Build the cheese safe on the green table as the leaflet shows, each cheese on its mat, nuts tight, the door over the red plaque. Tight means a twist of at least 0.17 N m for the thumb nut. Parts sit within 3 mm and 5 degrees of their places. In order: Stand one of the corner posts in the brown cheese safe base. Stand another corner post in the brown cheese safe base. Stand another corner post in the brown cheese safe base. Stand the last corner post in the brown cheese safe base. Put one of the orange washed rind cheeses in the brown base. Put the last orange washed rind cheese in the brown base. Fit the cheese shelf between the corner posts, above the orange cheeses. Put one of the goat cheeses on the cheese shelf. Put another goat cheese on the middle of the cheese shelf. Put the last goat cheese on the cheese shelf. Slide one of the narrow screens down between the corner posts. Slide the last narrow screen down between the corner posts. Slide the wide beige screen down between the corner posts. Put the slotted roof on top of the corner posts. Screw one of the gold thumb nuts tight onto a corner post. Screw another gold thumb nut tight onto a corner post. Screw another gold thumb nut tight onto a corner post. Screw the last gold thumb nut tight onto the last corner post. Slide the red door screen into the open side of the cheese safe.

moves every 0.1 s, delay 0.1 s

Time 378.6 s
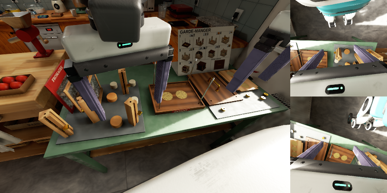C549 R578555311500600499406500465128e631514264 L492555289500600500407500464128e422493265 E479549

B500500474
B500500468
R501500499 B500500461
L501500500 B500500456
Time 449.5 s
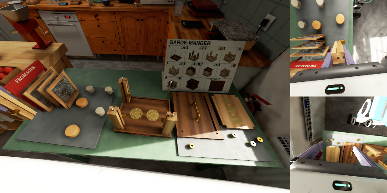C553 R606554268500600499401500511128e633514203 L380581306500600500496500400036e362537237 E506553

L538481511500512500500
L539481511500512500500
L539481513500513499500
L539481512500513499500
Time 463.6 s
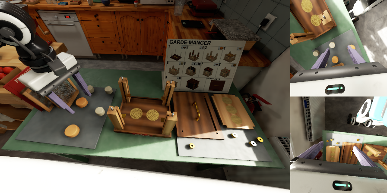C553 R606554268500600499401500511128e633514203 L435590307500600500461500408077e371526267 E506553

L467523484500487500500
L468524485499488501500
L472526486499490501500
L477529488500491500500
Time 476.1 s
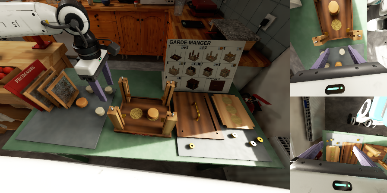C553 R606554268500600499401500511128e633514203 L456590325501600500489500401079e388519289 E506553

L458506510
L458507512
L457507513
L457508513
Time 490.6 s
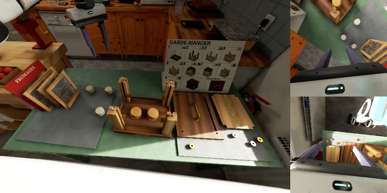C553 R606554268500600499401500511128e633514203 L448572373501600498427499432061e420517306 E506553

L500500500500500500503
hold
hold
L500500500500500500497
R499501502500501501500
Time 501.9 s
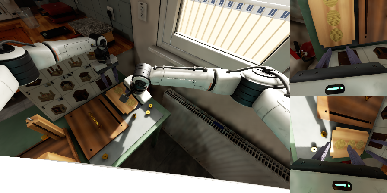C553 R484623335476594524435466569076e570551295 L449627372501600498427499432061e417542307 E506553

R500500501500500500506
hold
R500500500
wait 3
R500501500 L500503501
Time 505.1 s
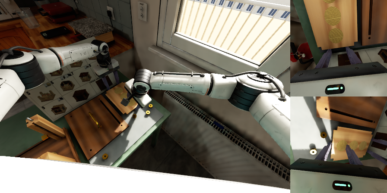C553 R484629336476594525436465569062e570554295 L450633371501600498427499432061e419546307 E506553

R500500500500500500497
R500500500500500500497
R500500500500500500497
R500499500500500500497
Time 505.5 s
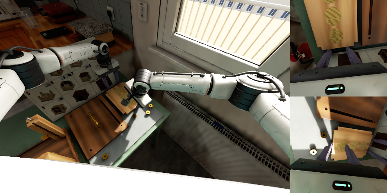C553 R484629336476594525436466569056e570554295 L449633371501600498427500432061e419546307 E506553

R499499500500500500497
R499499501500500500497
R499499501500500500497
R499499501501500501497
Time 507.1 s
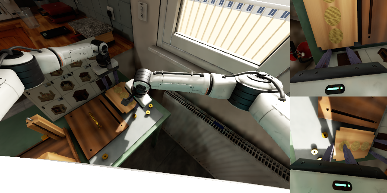C553 R485629335477595523435467569038e570554295 L448633372500600499427499431061e419546307 E506553

R497498504502500502497
hold
R497498504501500501497
hold
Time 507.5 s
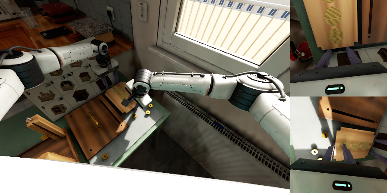C553 R485630335477595523435468569034e570554295 L448633372500600499428500431061e419546307 E506553

R496497504502500502497
hold
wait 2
R495497505
R495497506
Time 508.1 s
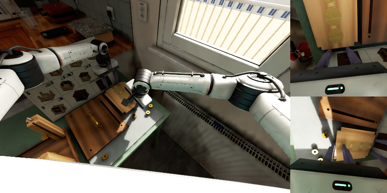C553 R485630335477595523435468569032e570554295 L448633372500600499428500431061e419546307 E506553

R494496507502500502503
R493495508
R492494509502500502497
R491494509
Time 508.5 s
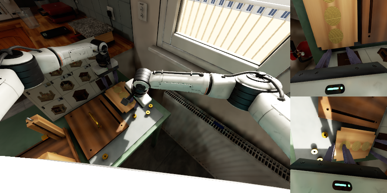C553 R485629335478595522435469569033e569554295 L448633373500600500428500431061e419545307 E506553

hold
R492496508503501503497
hold
R492495508504500503500
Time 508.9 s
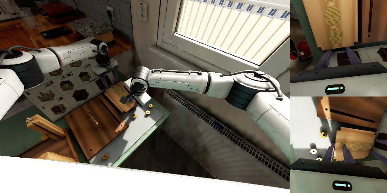C553 R484629336478595521435470570032e568554295 L447633373499600500428500431061e418545307 E506553

hold
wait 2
R493496507503500503497
hold
hold
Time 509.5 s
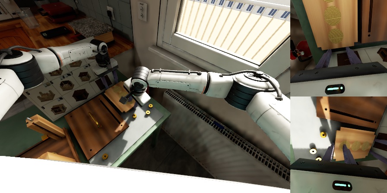C553 R484629336478595522435469569037e567554295 L447633373500600500428500431061e418545307 E506553

R493494507504501503497 L510499493
R493492507 L509497493
R493490507503500503497 L510495493
R493489507 L510495494
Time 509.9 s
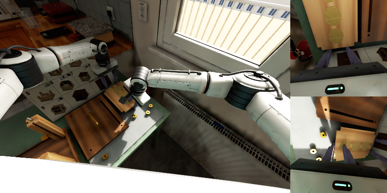C553 R484628336479595522435469570034e567553295 L447632373499600500428500431061e418545307 E506553

R493489508503500504497e501493501 L510494494
R493489508e501494501 L510494493
R493489508504500503496 L511495493
R493491507504500503507 L511497492
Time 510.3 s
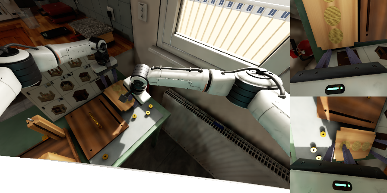C553 R484626336478595522435469569032e568551296 L447630373499600500428500431061e418544307 E506553

R492492508 L511498492
hold
hold
hold
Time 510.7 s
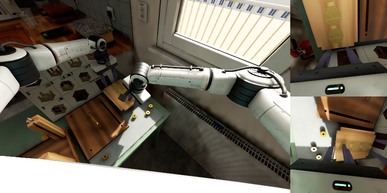C553 R484625336479595522435469569033e568551296 L447629373499600500428500431061e417543307 E506553

hold
hold
R493495508503501503509
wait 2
R492496508504500504500
hold
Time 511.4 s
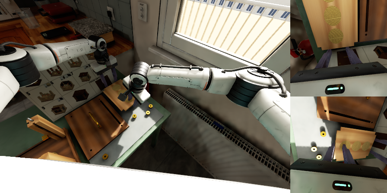C553 R484625336479595522435470570033e568551296 L447629373499600500428500431061e417543307 E506553

hold
R493495507503500503509
hold
R493495507504500504509
hold
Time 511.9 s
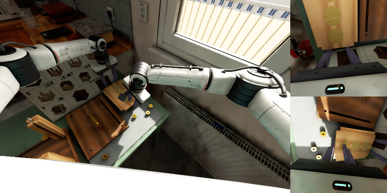C553 R484624336479595522435470569037e568551296 L447629373499600500428499431061e417543307 E506553

R493496507503501503509
hold
R493496507503500503509
hold
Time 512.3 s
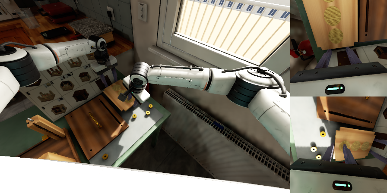C553 R484624336479595522435469570039e568551296 L447629373500600500428500431061e417543307 E506553

hold
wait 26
B499500500
B497500500
B495500500
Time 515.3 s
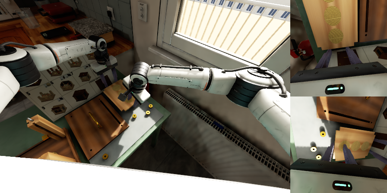C553 R484625336478595522435469569039e568551295 L447629373500600500428499431061e417543307 E506553

B493500500
B492500500
B493500500
hold
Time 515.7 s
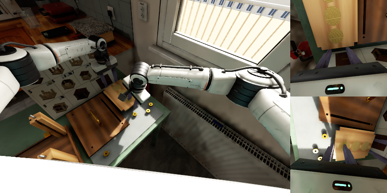C553 R484624336478595522435469569039e568551296 L447629373500600500428500431061e417543307 E506553

L510501494
hold
hold
hold
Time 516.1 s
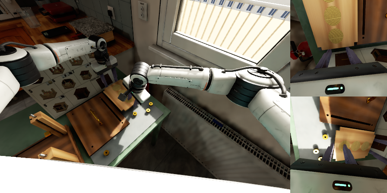C553 R484624336478595522435469569039e568551296 L447629373500600500428499431061e417543307 E506553

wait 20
R494495507 L510499493
R494493507 L510498493
R494491507 L510497494
R493491507 L510496494
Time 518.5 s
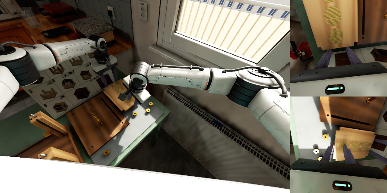C553 R484624336478595522435469569039e568551296 L447628373499600500428499431061e417543307 E506553

R493492507 L510496494
R493492507 L509497494
hold
hold
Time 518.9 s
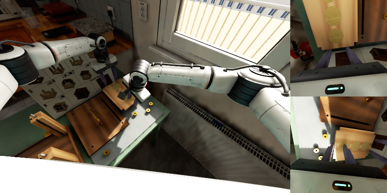C553 R484622336478595522435469569039e568550296 L447626373499600500428499431061e417542307 E506553

hold
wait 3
R494494507 L510499493
R494492507 L510497493
R494488507503500503509 L510493493
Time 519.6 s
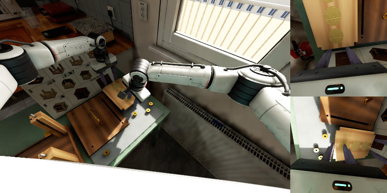C553 R484621336478595522435469569039e568549296 L447625373499600500428499431061e417541307 E506553

R493485507 L510490493
R493481506 L510486492
R493477506 L510482492
R493475507 L510480493
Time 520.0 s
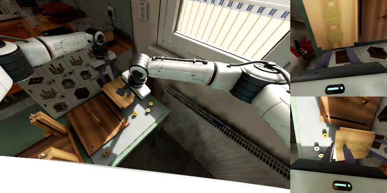C553 R484615336479595522435470569041e568547296 L447619373499600500428500431061e415538307 E506553

R493474507504500503509 L509479493
R493474507 L509479494
R493475506503501503509e502487501 L509479494
R494475506e502487501 L510479494
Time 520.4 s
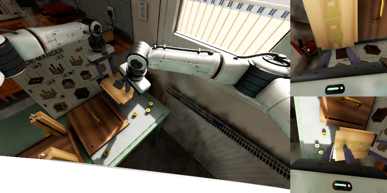C553 R483605336479595522435469570043e568541297 L447610373500600500428500431061e414534307 E506553

R494475506e502489500 L509480494
R494475507e502489500 L508480495
R494476507 L508479495
R494477506503500503500 L509480494
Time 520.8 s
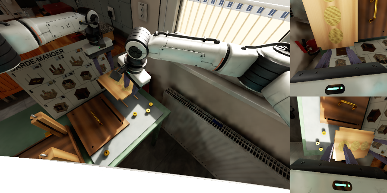C553 R483597336479595522435469570043e568537297 L447601373500600500428499431061e414530306 E506553

R494475506 L509478494
R494476505 L509478494
R494475506 L509478494
R495475506 L509478495
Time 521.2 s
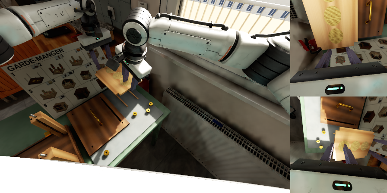C553 R483587336479595522435469569043e568532297 L447592373500600500428499431061e414526306 E506553

R494475506503500503509 L509479495
R495476506 L509480495
R495477506 L509480495
R495481505e501490499 L509483494
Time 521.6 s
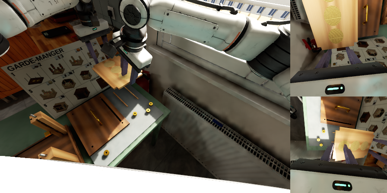C553 R484578336479595522435469569044e567528297 L448583373500600499428499431061e415522306 E506553

R494485505e501491499 L508486494
R494489505 L508491495
R495492505 L508495495
hold
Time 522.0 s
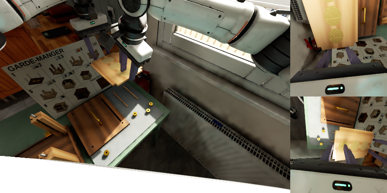C553 R484574336479595522435469569044e567525297 L448580373500600499428499431061e416520306 E506553

hold
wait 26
B499500500
B497500500
B496500500
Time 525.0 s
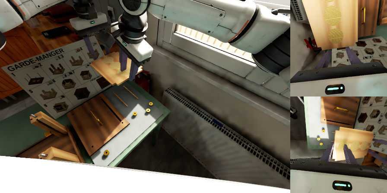C553 R484574336478595522435469569044e567525297 L448580372500600499428499431061e416520306 E506553

B494500500
B493500500
B492500500
B491500500
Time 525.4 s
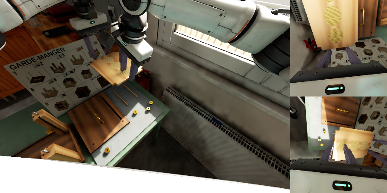C553 R484574336478595522435469569044e567525297 L448579372500600499428499431061e416520306 E506553

B490500500
B490500500
B490500500
B490500500
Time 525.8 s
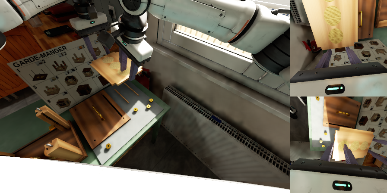C553 R484574336478595522435469569044e567525297 L448579372500600499428499431061e416520306 E506553

B491500500
L508499495 B491500500
B492500500
B493500500
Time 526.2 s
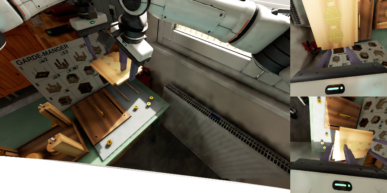C553 R484574336478595522435469569044e567525297 L448579372500600499428499431061e416520306 E506553

B495500500
B496500500
hold
B499500500
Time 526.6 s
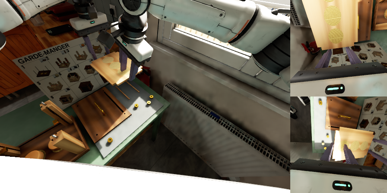C553 R484574336478595522435469569044e567525297 L448579372500600499428499431061e416520306 E506553

hold
B498500500
B496500500
B495500500
B495500500
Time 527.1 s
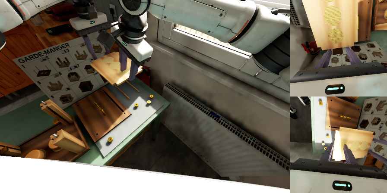C553 R484574336478595522435469569044e567525297 L448579372500600499428499431061e416520305 E506553

B494500500
B493500500
B492500500
B491500500
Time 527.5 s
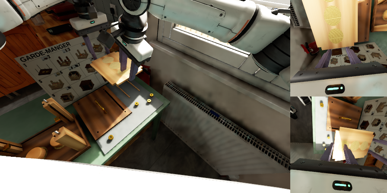C553 R484574336478595522435469569044e567525296 L448579372500600499428499431061e416520305 E506553

B490500500
B490500500
B490500500
B490500500
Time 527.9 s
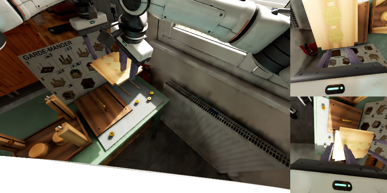C553 R484574336478595522435469569044e567525296 L448579372500600499428499431061e416520305 E506553

B490500500
B490500500
B490500500
B490500500
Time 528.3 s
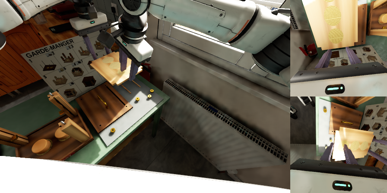C553 R484574336478595522435469569044e567525296 L448579372500600499428499431061e416520305 E506553

B491500500
B492500500
B492500500
B493500500
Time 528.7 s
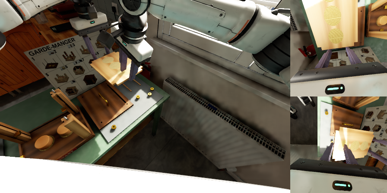C553 R484574336478595522435469569044e567525296 L448579372500600499428499431061e416520305 E506553

B494500500
B496500500
B497500500
hold
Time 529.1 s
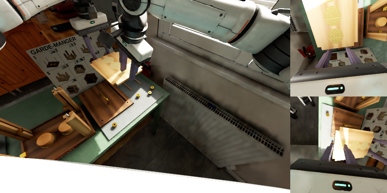C553 R484574336478595522435469569044e567525297 L448579372500600499428499431061e416520306 E506553

hold
B499500500
B498500500
B497500500
